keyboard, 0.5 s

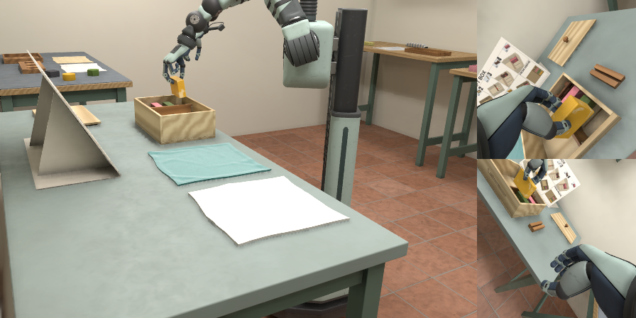R -183 241 1874, 0 100 0, -79 0 -61, 27, tips 13 19 104, 17 59 105, 3 59 105, -10 59 102. L -206 270 1533, 12 99 6, 88 -14 46, 20, tips 12 -22 104, 20 -54 105, 5 -54 105, -9 -36 47. Base. Camera 423, 1 34 94, 100 -2 0

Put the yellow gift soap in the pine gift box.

L> d4 f1 w11 x15
